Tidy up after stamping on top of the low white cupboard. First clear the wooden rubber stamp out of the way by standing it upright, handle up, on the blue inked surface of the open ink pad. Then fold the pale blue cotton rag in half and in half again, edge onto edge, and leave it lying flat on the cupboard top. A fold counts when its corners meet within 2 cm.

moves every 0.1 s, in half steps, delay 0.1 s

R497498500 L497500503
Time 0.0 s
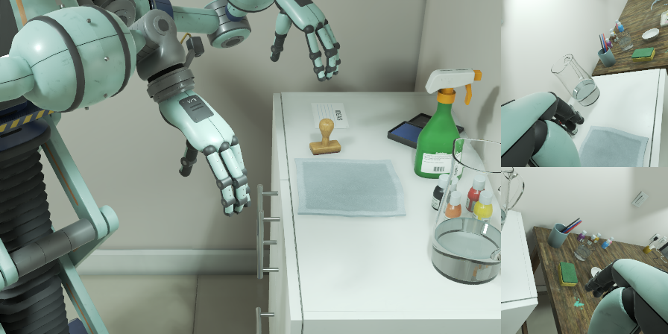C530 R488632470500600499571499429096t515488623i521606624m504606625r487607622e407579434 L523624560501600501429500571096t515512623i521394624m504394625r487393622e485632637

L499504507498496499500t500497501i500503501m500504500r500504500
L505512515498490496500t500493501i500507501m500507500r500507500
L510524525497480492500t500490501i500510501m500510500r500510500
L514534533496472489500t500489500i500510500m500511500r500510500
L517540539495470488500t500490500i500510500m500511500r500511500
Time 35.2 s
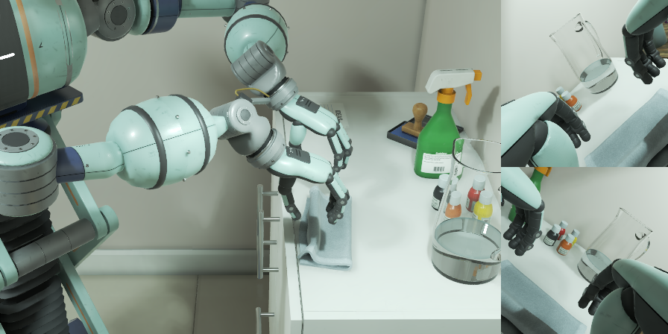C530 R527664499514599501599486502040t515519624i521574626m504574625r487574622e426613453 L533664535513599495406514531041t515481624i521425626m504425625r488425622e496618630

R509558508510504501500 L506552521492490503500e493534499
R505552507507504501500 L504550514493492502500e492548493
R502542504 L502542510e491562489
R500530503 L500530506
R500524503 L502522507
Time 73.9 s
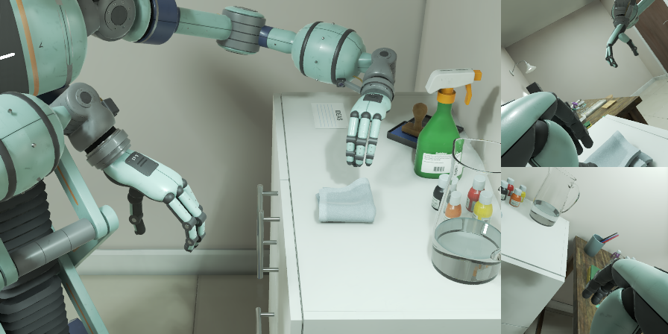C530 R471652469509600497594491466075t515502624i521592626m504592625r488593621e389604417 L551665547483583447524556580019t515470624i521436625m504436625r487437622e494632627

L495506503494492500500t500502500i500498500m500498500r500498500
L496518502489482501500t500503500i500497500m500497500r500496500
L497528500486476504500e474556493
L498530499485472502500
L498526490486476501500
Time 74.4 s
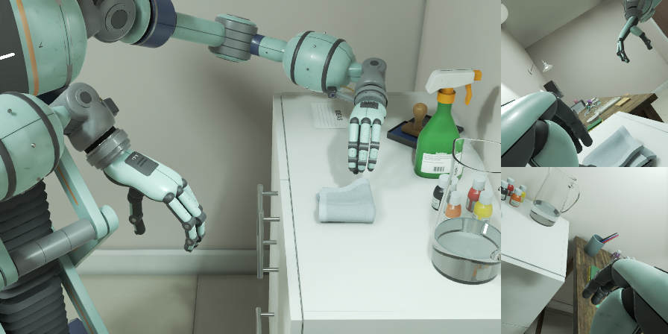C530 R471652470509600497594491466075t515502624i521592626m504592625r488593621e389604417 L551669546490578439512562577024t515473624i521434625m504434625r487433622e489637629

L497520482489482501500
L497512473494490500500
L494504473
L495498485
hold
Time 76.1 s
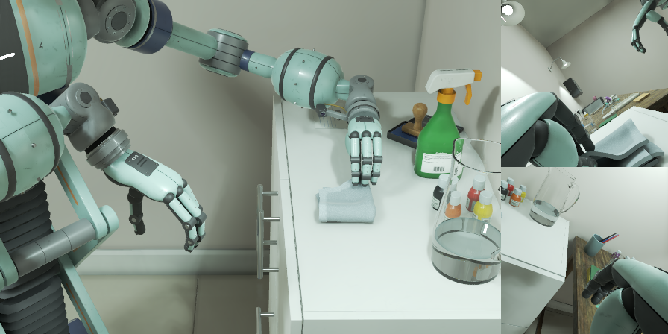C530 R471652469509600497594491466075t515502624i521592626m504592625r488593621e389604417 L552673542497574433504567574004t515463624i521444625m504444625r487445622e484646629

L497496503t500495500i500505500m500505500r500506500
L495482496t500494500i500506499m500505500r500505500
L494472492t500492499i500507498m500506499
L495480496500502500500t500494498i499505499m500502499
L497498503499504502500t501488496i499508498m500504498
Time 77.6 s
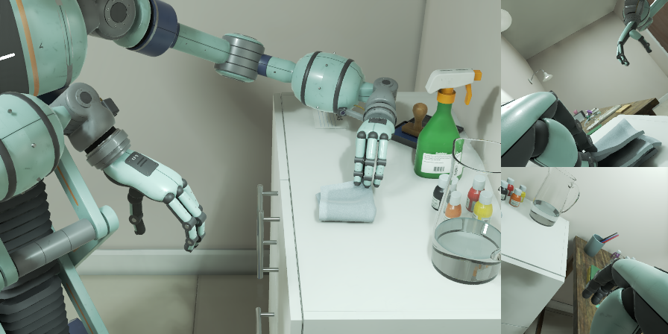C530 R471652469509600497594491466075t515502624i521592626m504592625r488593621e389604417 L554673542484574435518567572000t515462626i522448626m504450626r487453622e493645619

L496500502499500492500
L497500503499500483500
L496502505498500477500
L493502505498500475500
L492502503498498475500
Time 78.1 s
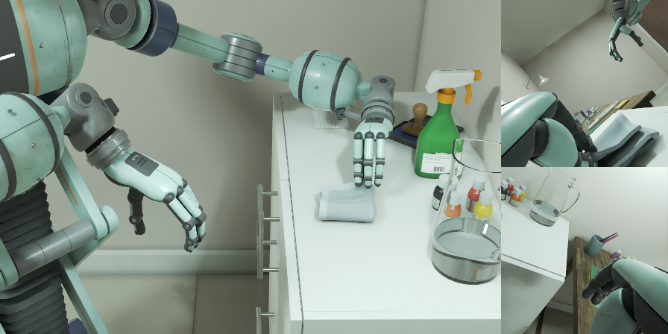C530 R471652469509600497594491466075t515502624i521592626m504592625r488593621e389604417 L554674542493575435526565572000t515462626i522448626m504450626r487453622e492645621

L492502503497496476500
L489498504497492479500
L488496505496490480500
L488494505495490485500
L489496504495492490500e493506502
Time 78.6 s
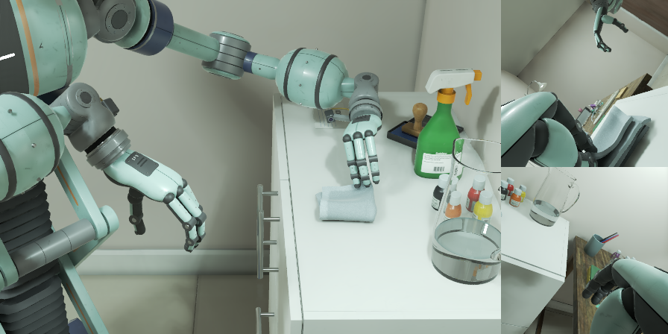C530 R471652469509600497594491466075t515502624i521592626m504592625r488593621e389604417 L553674542512573433535560572000t516462626i522448626m504450626r487453622e486646627

L493496502e502502494
hold
hold
hold
L495496503
Lt501486495i498505497m500501498r500496500
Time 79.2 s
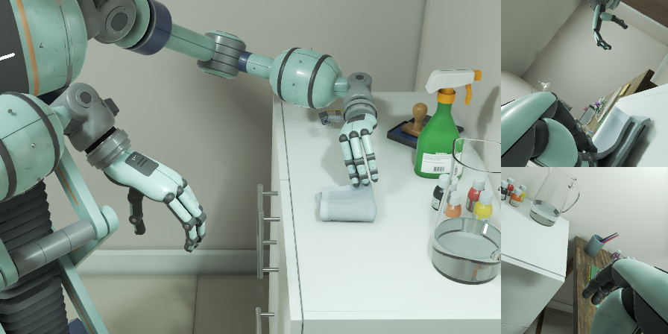C530 R471652469509600497594491466075t515502624i521592626m504592625r488593621e389604417 L553673542516572432535560572000t516462626i522448626m504450626r487453622e483647629

L493496505t500499498i499495500m500493499r500493499
Lt500507499i499487501m500488500r499482502
L495496503t500510499i499490499m500488500r500487500
L493496505t500509500i499493499
L494496516t500504500i500498499m500497500
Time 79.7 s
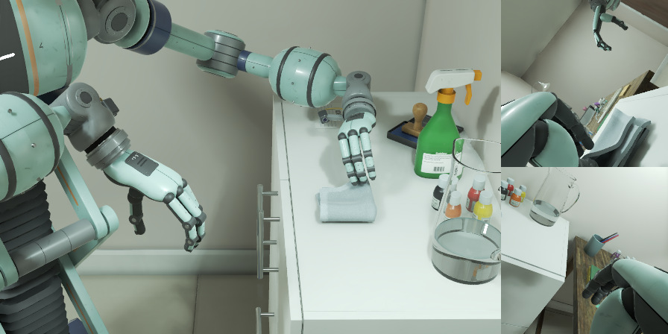C530 R471652469509600497594491466075t515502624i521592626m504592625r488593621e389604417 L552673543516572432535560572015t515468624i521437626m504438625r487437622e483647629

L498496527
L498494530
L496492529502498504500i500501500
L494484522506496511500
L493480518511496518500
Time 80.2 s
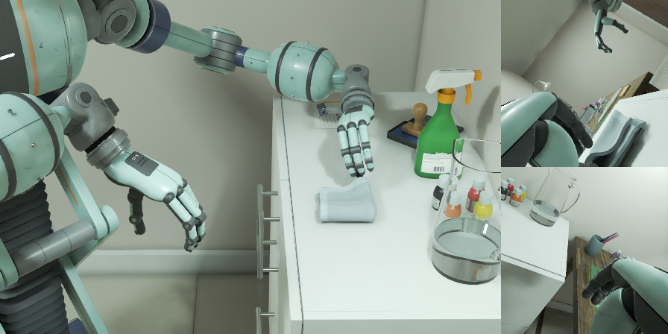C530 R471652470509600497594491466075t515502624i521592626m504592625r488593621e389604417 L552672549515573433533560573019t515470624i521437625m504436625r487437622e481646632

L491474516513496525500
L490472515513496527500e524454505
L490472515513496527500
L490472515513496525500
L490478512511496520500
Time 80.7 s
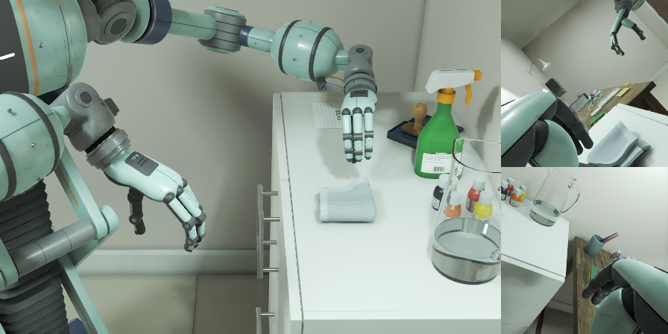C530 R471652469509600497594491466075t515502624i521592626m504592625r488593621e389604417 L550665552500582443516556581019t515470624i521437625m504436625r487437622e484636636

L489484509507496514500
L492490506503498508500
hold
L493498502
hold
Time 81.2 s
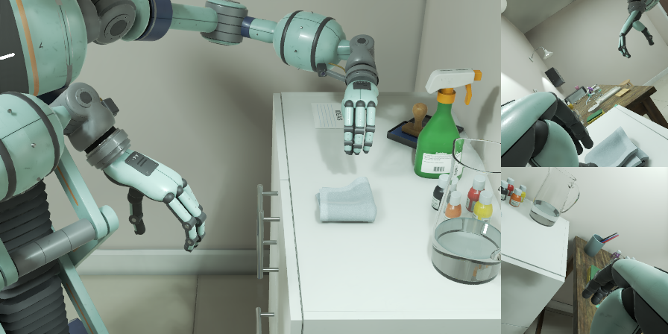C530 R471652469509600497594491466075t515502624i521592626m504592625r488593621e389604417 L549663554493585447509553584019t515470624i521437625m504436625r487437622e485631637

L492496503t500502500i500497500m500498500r500497500
L486482507504500498500t500505500i500494500m500495500r500494500
L478464510510498498500t500508500i500491500m500492500r500491500
L467444514515494498500t500510500i500490500m500490500r500490500
L459432517520494499500t500511500i500489500m500489500r500489500
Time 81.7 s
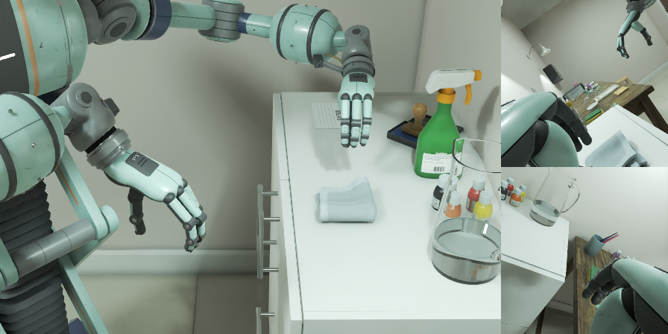C530 R471652469509600497594491466075t515502624i521592626m504592625r488593621e389604417 L547658555495587452509549587031t515476624i521430625m504430625r487429622e483630639

L456426517523494498500t500512500i500489500m500489500r500489500
L459430517521494497500t500510500i500491500m500491500r500491500
L467446514515496498500t500506500
L477462509510498501500e516468500
L488478505e518470497
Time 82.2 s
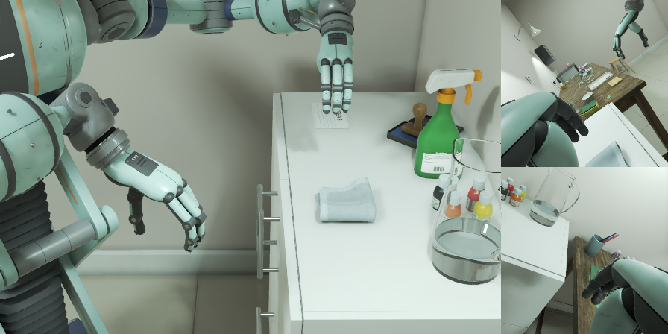C530 R471652469509600497594491466075t515502624i521592626m504592625r488593621e389604417 L537642560499595468505532594059t515490624i521416625m504416625r487416622e477628645

Le519480493
hold
hold
hold
hold
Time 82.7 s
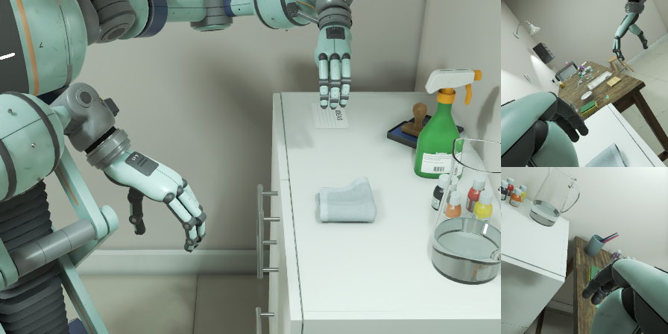C530 R471652469509600497594491466075t515502624i521592626m504592625r488593621e389604417 L536641560498595469504531595060t515491624i521416625m504416625r487415622e477627645

hold
hold
hold
hold
hold
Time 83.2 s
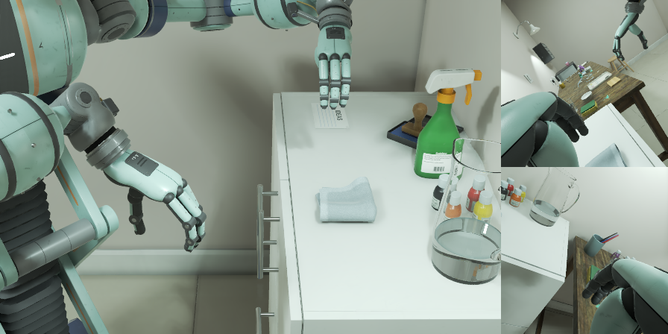C530 R471652469509600497594491466075t515502624i521592626m504592625r488593621e389604417 L536641560498595469504531595060t515491624i521416625m504416625r487415622e477627645

done
